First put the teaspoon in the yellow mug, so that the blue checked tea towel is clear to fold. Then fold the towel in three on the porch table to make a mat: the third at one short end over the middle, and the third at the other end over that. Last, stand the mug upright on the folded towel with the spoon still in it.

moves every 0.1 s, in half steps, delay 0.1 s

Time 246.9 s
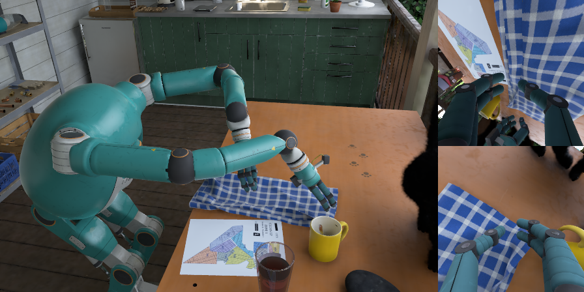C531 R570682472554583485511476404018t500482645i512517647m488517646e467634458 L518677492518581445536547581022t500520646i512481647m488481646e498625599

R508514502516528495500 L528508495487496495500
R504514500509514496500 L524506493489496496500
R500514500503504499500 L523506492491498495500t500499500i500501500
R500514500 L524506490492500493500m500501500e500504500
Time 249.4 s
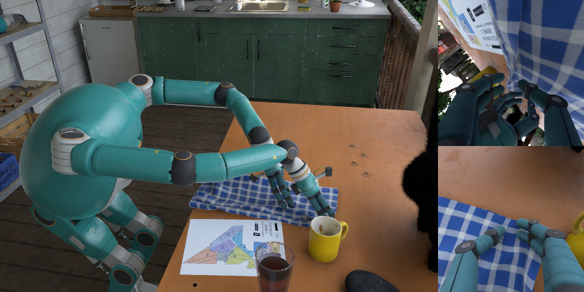C531 R571690473554583485497483401018t500482645i512517647m488517647e468637461 L544686481533560427540561568021t500520645i512482647m488481646e498640593

Rt500499501 L500510475
L496504475
L490502476501502503500
L486502481502502505500
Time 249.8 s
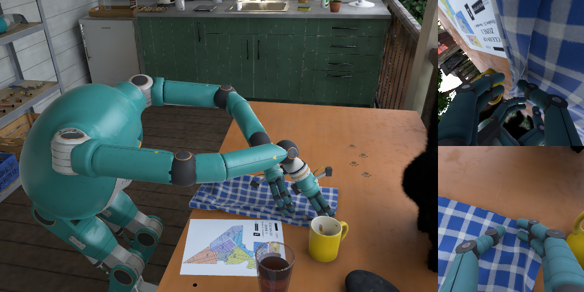C531 R571690473554583485497483401018t500482646i512517647m488517647e468638461 L543688475532560427540561568021t500520645i512482647m488481646e498641586

L480500491502502505500
L478498502502502508500
L477498508504504509500
L475498509504504509500
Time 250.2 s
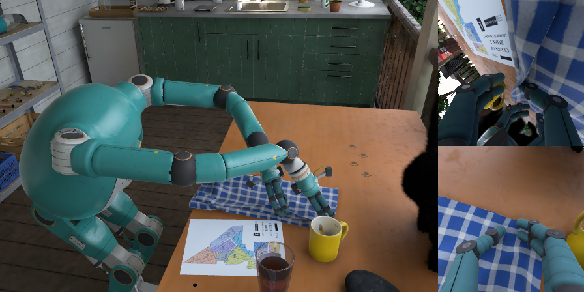C531 R571690473554583485497483401018t500482646i512517647m488517647e468638461 L538688474527563428538562569021t500520645i512482647m488481646e498641587

L473498508503504511500
Rt500498500 L475500509503504511500
L476500510503504511500
L475500512505504512500
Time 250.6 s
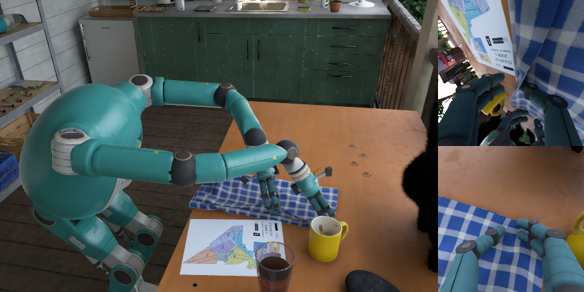C531 R571690473554583485497483401018t500482645i512517647m488517647e468638461 L532687476520567428535563569021t500520645i512482647m488481646e498640589

L474500511506504510500
L475498509504504509500e501488507
L482498508502504508500
L487500507503504506500
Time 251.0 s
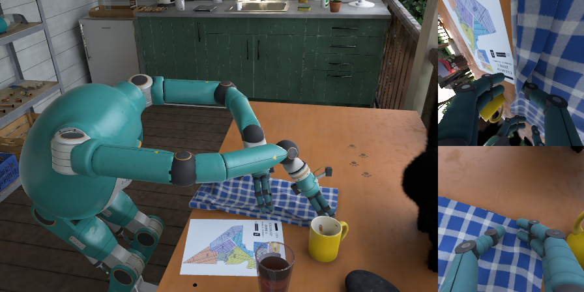C531 R571690473554583485497483401018t500482645i512517647m488517647e468638461 L527687479513570430532564570021t500520645i512482647m488481646e498638591

hold
L498500499
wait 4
L503502499
hold
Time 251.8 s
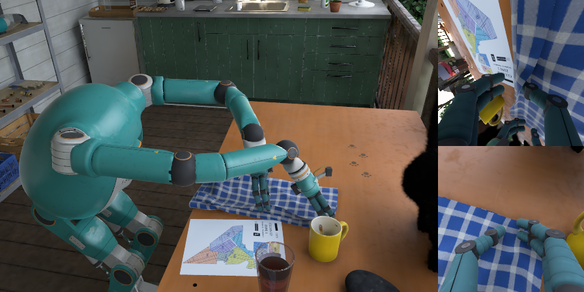C531 R571690473554583485497483401018t500482645i512517647m488517647e468638461 L526687479512571431532563570021t500520645i512482647m488481646e498638591

hold
hold
L493500501501500503500
L485500503502502505500
Rt500499501 L477500505503504506500
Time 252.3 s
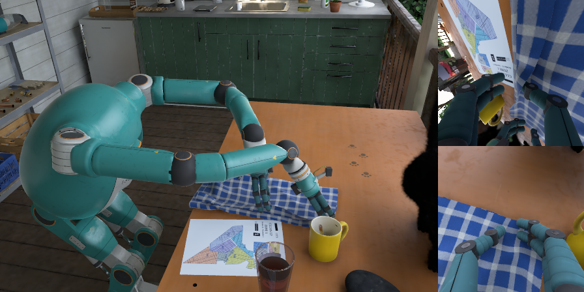C531 R571690473554583485497483401018t500482645i512517647m488517647e468638461 L525687479510571431531564570021t500520645i512482647m488481646e498638591

L470500509506506510500
L466498509506506510500
L464500508506506510500
L464500508504506509500
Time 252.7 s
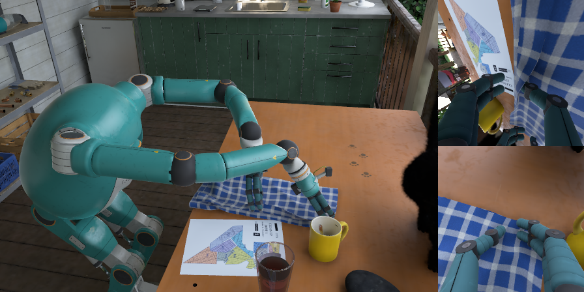C531 R571690473554583485497483401018t500482646i512517647m488517647e468638461 L518687481503574433530563572021t500520645i512482647m488481646e498637592

L465500510504504509500
L465500510504504509500
L465500510505506507500
Rm500499500 L465500510505506507500
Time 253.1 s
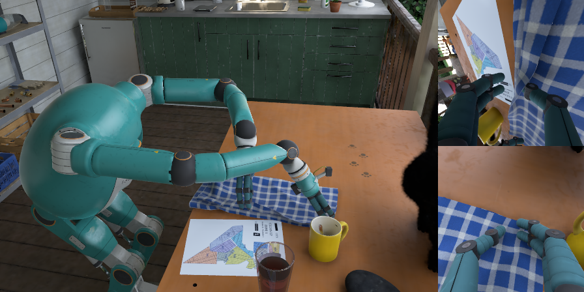C531 R571690473554583485497483401018t500482646i512517647m488517647e468638461 L509687483496576436529563573021t500520645i512482647m488481646e498637594

L466500509503504506500
Rt500498500 L466502509503504506500
L465502510503504506500
L465500510503504506500
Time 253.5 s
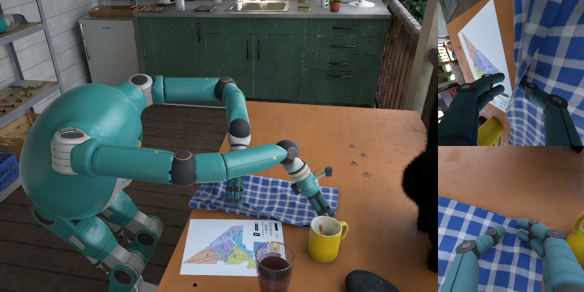C531 R571690473554583485497483401018t500482646i512517647m488517647e468638461 L501687485490578438528562573021t500520645i512482647m488481646e498636596

L465500510503504506500
L463500509503504506500
L465500510503504506500
L465500510504504505500e500490504
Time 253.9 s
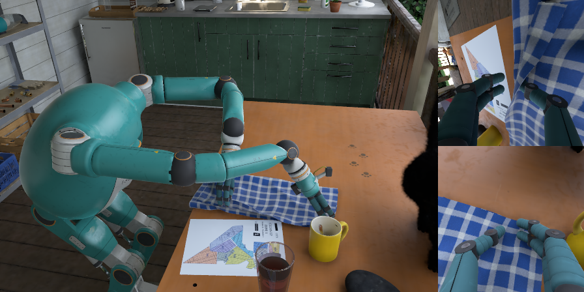C531 R571690473554583485497483401018t500482645i512517647m488517646e468638461 L494687487486579440527561574021t500520645i512482647m488481646e498636597

L466502511504504505500e500490504
R500508500 L473502508503504504500
L481502506
L489500503501502503500
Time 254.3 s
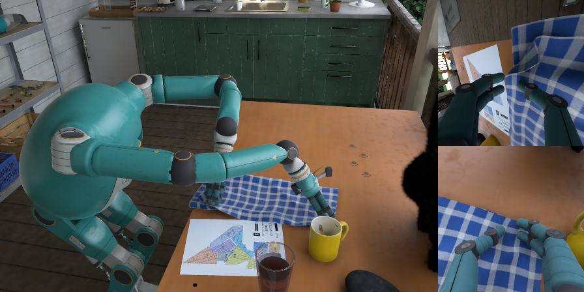C531 R571690473554583485497483401018t500482645i512517647m488517646e468637461 L487687489482580442528560575021t500520645i512482647m488481646e498634598

hold
Rm500500501
Rt500499501
hold
L502498501
Rm500501500 L504490502t500501500i500499500m500499500
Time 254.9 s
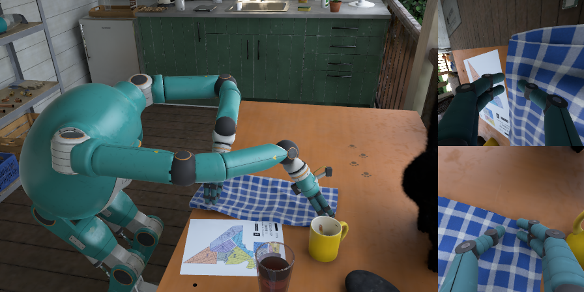C531 R571690473554583485497483401018t500482646i512517647m488517647e468637461 L486687490480580443527561575021t500520645i512482647m488481646e498634598

L503478504t500503500i500497500m500497500
L502466508t500501500i500499500m500499500
R503508499500500500500 L504458518501500498500t500504500i500496500m500496500
R504508500499500497500 L507454533504500497500t500501500i500499500m500499500
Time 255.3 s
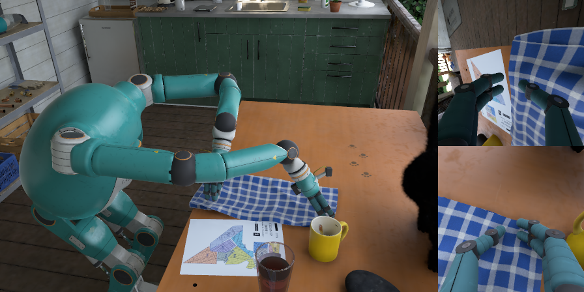C531 R571690473554583485497483401018t500482646i512517647m488517646e468638461 L486681491481580443527560575024t500521646i512480647m488480646e498630600

R508508502498500495500 L510454553505498498500t500504500i500495500m500495500
R511508501498498492500 L515454572507498499500t500501500i500499500m500499500
R512508502497498489500 L517458585509498500500t500505500i500495500m500495500
R514508503497498489500 L517460589510498499500t500501500i500499500m500499500
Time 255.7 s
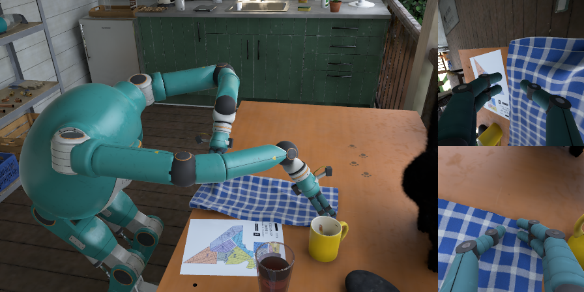C531 R572690473558580484497482402018t500482646i512517647m488517646e468638460 L488671505483582446527557578031t500524646i512477647m488477646e495624613

R515508501498498492500 L517462594511496497500t500505500i500495500m500495500
R517508502498498492500t500498500 L518462596513496498500t500501500i500499500m500499500
R516508504499498490500 L518466596512498500500t500505500i500495500m500495500e461468570
R514506503499498490500 L519468595510498499500t500501500i500499500m500499500
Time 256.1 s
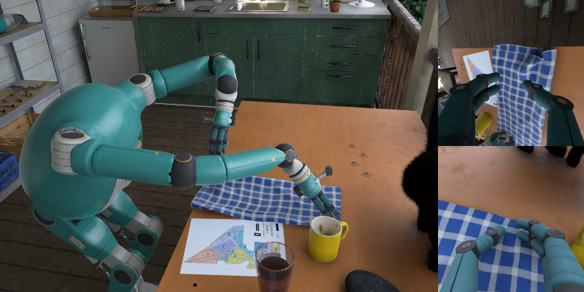C531 R576690474564575484497481402018t500482645i512517647m488517647e468640461 L492662525486586452526550583038t500528646i512473647m488473647e488617629

R511500501497498494500m500499501 L518472596511496497500t500504500i500495500m500496500
R508494502497500496500t500498501 L519476599513496498500t500501500i500499500m500499500
R503482504500500500500m500499500 L520480600513498498500t500504500i500496500m500496500
R495468502503502506500t500500501 L519482599511498497500t500501500i500499500m500499500
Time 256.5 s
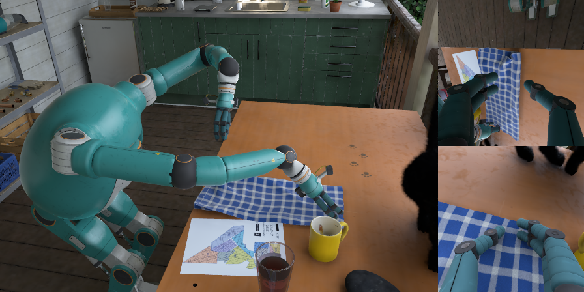C531 R578689474567572483497479402019t500481646i512517647m488517647e468639461 L496657547488590458524543587044t500531646i512470647m488470647e478614643

R485458499503502511500t500501500 L516484595511496497500t500503500i500497500m500497500
R482456499502502513500m500501500 L516488591511496497500
R482466499502502513500m500501500 L514492574510498499500
R488476498503502511500 L509496550507498499500
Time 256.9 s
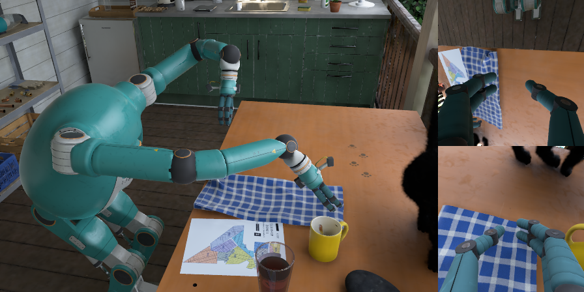C531 R574681474561578484497481402019t500481646i512517647m488517647e468634461 L499653568491593465523536590049t500534646i512467647m488468647e467612653

R492486498 L506498526
L503498511
hold
hold
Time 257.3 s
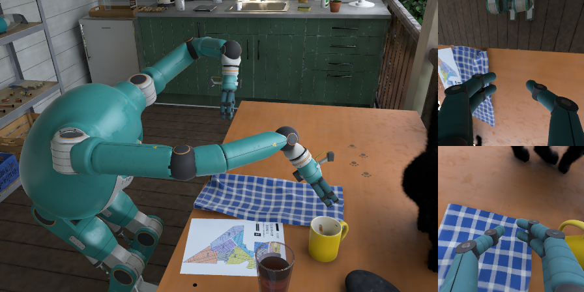C531 R573678474558580484497482402019t500481646i512517647m488517647e468633461 L500653573492594467523534591050t500534646i512467647m488467647e465612654

hold
R495498502i500501500m500501500
R485494503501500498500t500497500i500503500m500503500
R473492503502500496500e486490451
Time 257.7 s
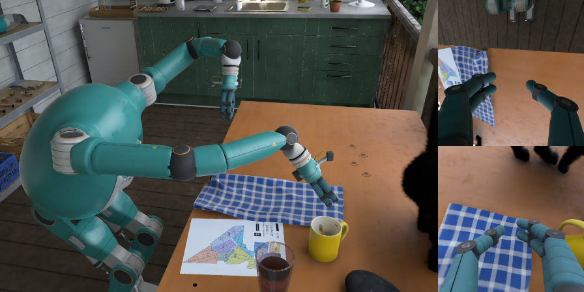C531 R571678475558580484497483402020t500481646i512518647m488518647e467632458 L500653573492594467523534591050t500534646i512467647m488467647e466612654

R466488504501500494500m500503500
R461486504502498492500t500496500i500504500m500504500
R460486503504498493500t500497500
R459488500504500493500t500495500i500506500m500506500
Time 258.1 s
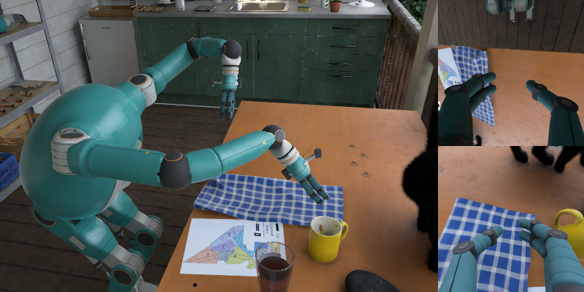C531 R563675475563576486497484401029t500476646i512522647m488522647e463631445 L500653573492594467523534591050t500534646i512467647m488467647e466612654

R462488498504500493500t500498500i500503500m500503500
R465488492504498493500t500495500i500506500m500506500
R466488491504498493500t500497500i500502500m500503500
R470490488502498492500t500494499i500506499m500506499
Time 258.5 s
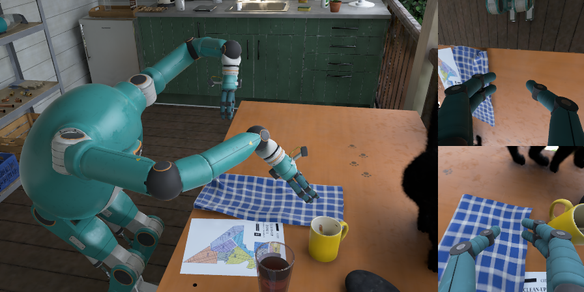C531 R555672474568573489497487401038t500472646i512527647m488527647e457630435 L500653573492594467523534591050t500534646i512467647m488467647e466612654

R474490486502498492500t500498499i500502499m500502499e475494463
R475492484504500493500t500493500i500507500m500507500e474492465
R476492482504500493500t500496500i500504500m500504500
R478494479504498493500t500493500i500507500m500507500
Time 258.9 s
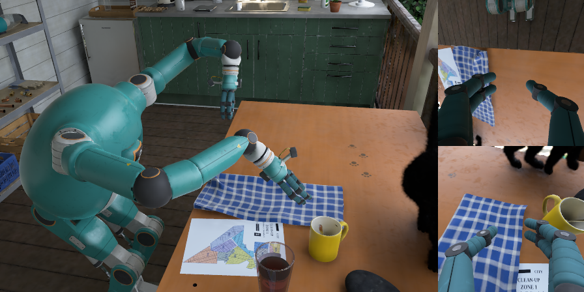C531 R550670471572569491497490401049t500466646i512533647m488533646e452629428 L500653573492594467523534591050t500534646i512467647m488467647e466612654

R479496475504498493500t500497500i500504500m500503500
R483494472502500492500t500494500i500507500m500507500
R485496473502500492500t500496500i500504500m500504500
R488496473504498493500t500493500i500507500m500507500
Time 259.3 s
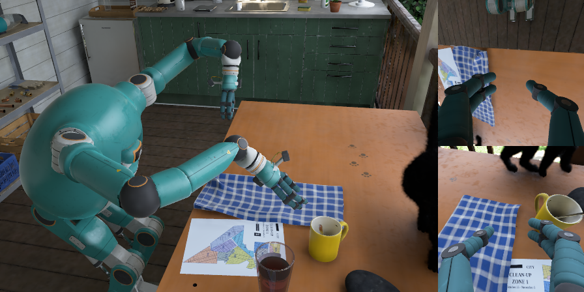C531 R546668466576565493497492400061t500460646i512539647m488539646e446630421 L500653573492594467523534591050t500534646i512467647m488467647e466612654

R490498469504498493500t500496500i500503500m500504500
R492500468502498492500t500494500i500506500m500507500
R492500468502498492500i500504500m500504500
R495500468502500492500t500494500i500507500m500506500e473498478
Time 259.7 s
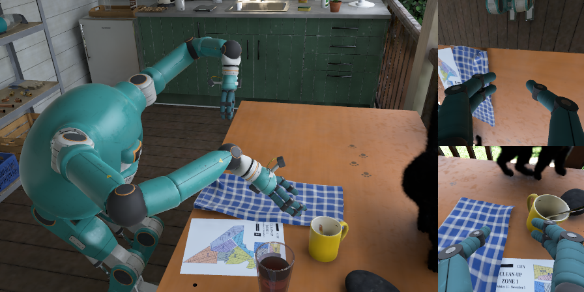C531 R544668459580560495499494400073t500454646i512544647m488545646e439631415 L500653573492594467523534591050t500534646i512467647m488467647e466612654

R498502467504500493500t500496500i500504500m500503500e476496482
R500504466504498493500t500494500i500506500m500506500
R501504464503498490500t500497500i500503500m500504500
R501508464502500492500t500494500i500506500m500507500
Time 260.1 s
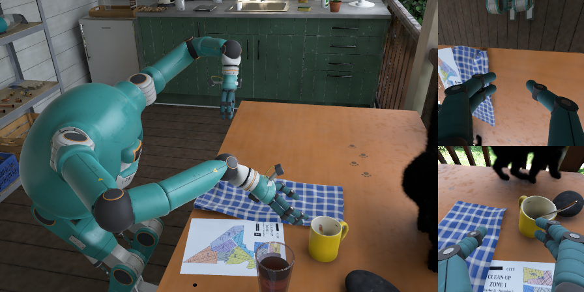C531 R543669452583556497499497400084t500449646i512550647m488550647e434632411 L500653573492594467523534591050t500534646i512467647m488467647e465611654

R505506466502500492500t500497500i500503500m500503500
R508508465502498492500t500494500i500506500m500506500 L500500500
R509510466505498491500t500498500i500503500m500502500
R511510467504500493500t500495500i500505500m500505500
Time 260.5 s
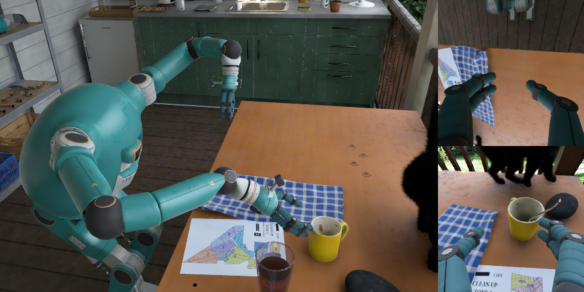C531 R545670444586550499500499400094t500444646i512555647m488555647e430634409 L500653573492594467523534591050t500534646i512467647m488467647e466611654

R512510470502500492500t500498500i500503500m500502500
R510506478t500497500i500503500m500503500
R506506485502500496500t500498500m500502500
hold
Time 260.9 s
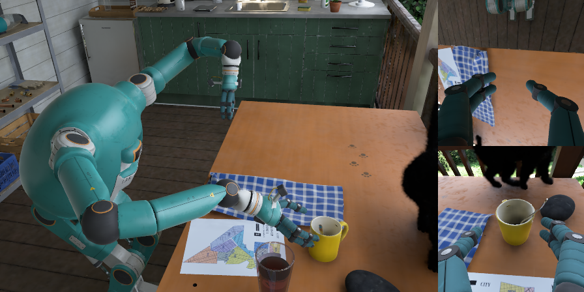C531 R547672440588547500500500400099t500441646i512558647m488558647e429635408 L500653573492594467523534591050t500534646i512467647m488467647e466612654

hold
hold
hold
R508506498
R516514495t500502500i500501500
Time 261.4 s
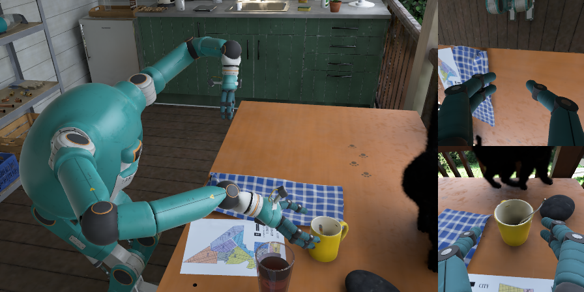C531 R548672439588547500500500400101t500440646i512558647m488559647e429636408 L500653573492594467523534591050t500534646i512467647m488467647e466611654

R525524496t500501500i500499500m500499500e521508512
R531526497t500503500i500497500m500497500
R533522498t500507500i500496500m500495500
R530516498t500502500i500498500m500498500
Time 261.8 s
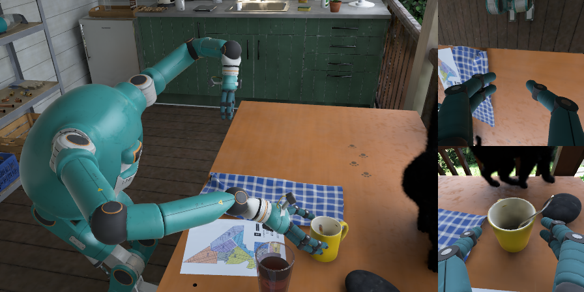C531 R554677438588547500500501400096t500443646i512556647m488556647e434639411 L500653573492594467523534591050t500534646i512467647m488467647e466612654

R523514499t500504500i500497500m500496500
R516508500t500513501i500489501m500489501
R506504501t500501500i500498500m500497500
Rt500496499i500502499m500503499
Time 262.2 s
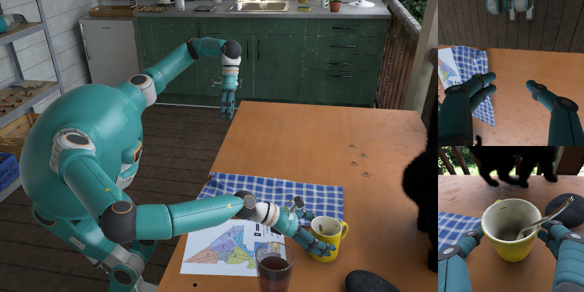C531 R558679438588547500500501400080t500452647i512550648m488549647e437640413 L500653573492594467523534591050t500534646i512467647m488467647e466612654

R500500500m500506499
Rt500500499i500497499m500496499
Rt500512500i500488500m500488500
Rt500515500i500487500m500487500
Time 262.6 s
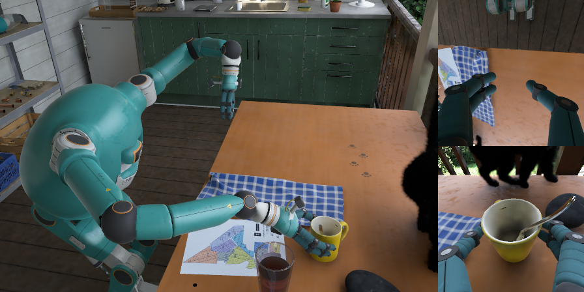C531 R558679438588547500500500400083t500449645i512549646m488548646e437640414 L500653573492594467523534591050t500534646i512467647m488467647e466612654

Rt500511500i500488500m500489500
R500500500t500494500i500499500m500499500
Rt500505500i500492500m500492500
Rt500518498i500485499m500485499
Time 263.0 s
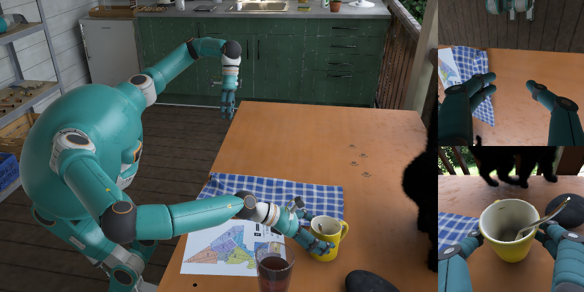C531 R558679438588547500500500400075t500452646i512544647m488544646e437640413 L500653573492594467523534591050t500534646i512467647m488467647e466612654

Rt500527496i500478497m500478497
hold
Rt500529495i500475496m500475496
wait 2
R496490503
R495476504
R493458505
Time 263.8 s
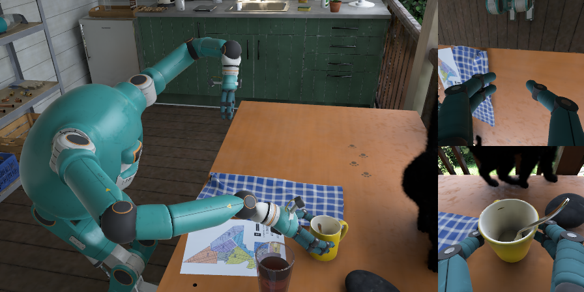C531 R557679438588547500500500400070t500454645i512542647m488542646e436639413 L501653573492594467523534591050t500534646i512467647m488467647e466612654

R489450508e492468493
R489456508
R493466505
R496484503
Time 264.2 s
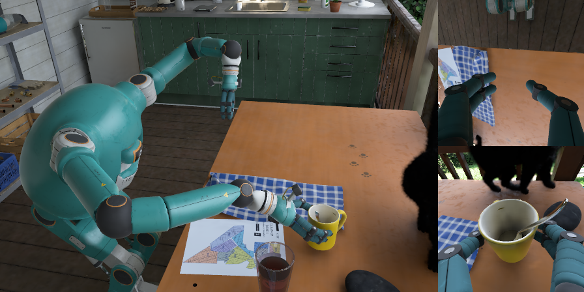C531 R555670439588547500500500400070t500454645i512542647m488542646e435634412 L500653573492594467523534591050t500534646i512467647m488467647e466612654

R499492502
hold
hold
R495496509500496500500
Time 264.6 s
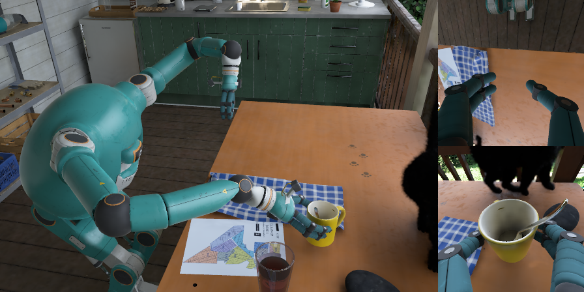C531 R555668440588547500500500400070t500454645i512542647m488542646e435634412 L500653573492594467523534591050t500534646i512467647m488467647e466612654

R490496522500494500500
R484494537500492500500
R477492551500488500500
R471490566500484500500
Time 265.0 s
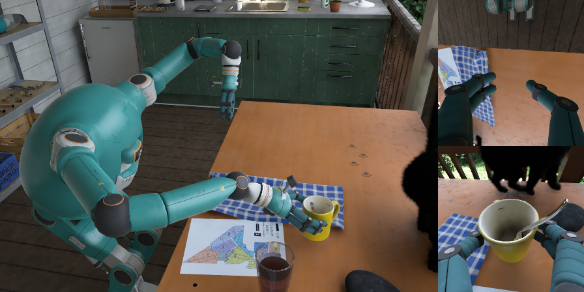C531 R552667448588547506506500400070t500454645i512542647m488542646e434634411 L501653573492594467523534591050t500534646i512467647m488467647e466612654

R467492577500480500500e498492499
R464494583501478498500e498492499
R464496583501480498500e502498501
R464502583500480500500e505502503
